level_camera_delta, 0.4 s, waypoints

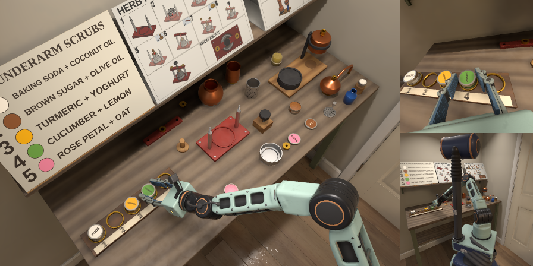R -174 1113 463, -71 56 42, 52 0 86, 51. Base. Camera 1174, 0 85 53, 100 0 0

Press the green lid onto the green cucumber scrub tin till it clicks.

R500496500500500500489 B500500500
